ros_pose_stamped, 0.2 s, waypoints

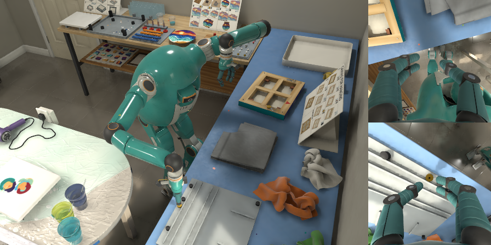R 510 -473 872, -1 0 -100, -77 63 1, 26, tips 0 -22 146, 12 21 147, -12 21 147. L 293 138 1052, 0 1 -100, -1 -100 -1, 40, tips 0 29 146, 12 -28 147, -12 -28 147. Base. Camera 1131 -986 2027, -54 51 -67, 73 68 -7
right_pose: {position: {x: 0.5101, y: -0.4732, z: 0.8718}, orientation: {x: 0.428, y: -0.904, z: -0.001, w: 0.004}}
right_gripper: {position: 0.0257}
right_thumb: {thumb_x: 0.0000, thumb_y: -0.0220, thumb_z: 0.1460}
right_index: {index_x: 0.0115, index_y: 0.0206, index_z: 0.1470}
right_middle: {middle_x: -0.0115, middle_y: 0.0209, middle_z: 0.1468}
left_pose: {position: {x: 0.2934, y: 0.1375, z: 1.0522}, orientation: {x: -1.000, y: 0.003, z: -0.002, w: 0.003}}
left_gripper: {position: 0.0399}
left_thumb: {thumb_x: 0.0000, thumb_y: 0.0291, thumb_z: 0.1457}
left_index: {index_x: 0.0115, index_y: -0.0279, index_z: 0.1466}
left_middle: {middle_x: -0.0115, middle_y: -0.0279, middle_z: 0.1466}
base: {forward: 0.0000, left: 0.0000, turn_left: 0.000}

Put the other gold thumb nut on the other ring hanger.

right_pose: {position: {x: 0.5091, y: -0.4733, z: 0.8648}, orientation: {x: 0.428, y: -0.904, z: 0.000, w: 0.004}}
right_gripper: {position: 0.0255}
right_thumb: {thumb_x: 0.0000, thumb_y: -0.0220, thumb_z: 0.1459}
right_index: {index_x: 0.0115, index_y: 0.0207, index_z: 0.1469}
right_middle: {middle_x: -0.0115, middle_y: 0.0207, middle_z: 0.1467}
left_gripper: {position: 0.0404}
left_thumb: {thumb_x: 0.0000, thumb_y: 0.0290, thumb_z: 0.1457}
left_index: {index_x: 0.0115, index_y: -0.0276, index_z: 0.1470}
left_middle: {middle_x: -0.0115, middle_y: -0.0276, middle_z: 0.1470}
base: {forward: 0.0000, left: 0.0003, turn_left: 0.001}
